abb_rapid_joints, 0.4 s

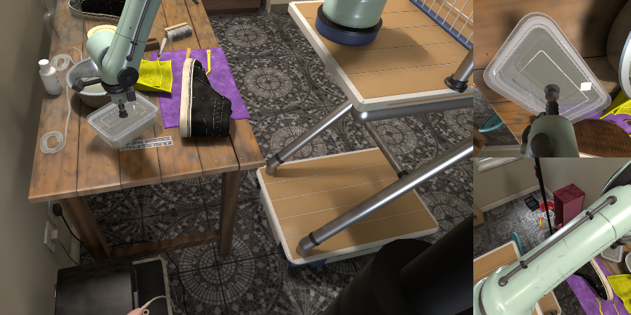R joints -2 69 9 83 -18 29 14, 888 -35 60, 0 0 -100, 13 -99 0, 0. Camera 805 705 730, -21 -61 -77, -97 25 7
MoveAbsJ [-2.3,68.7,9.3,83.3,-18.0,29.3,14.3], vmax, fine, tool0;
g_MoveTo 0.0;

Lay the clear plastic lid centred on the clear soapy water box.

MoveAbsJ [-2.3,69.4,9.2,82.7,-18.1,29.1,14.3], vmax, fine, tool0;
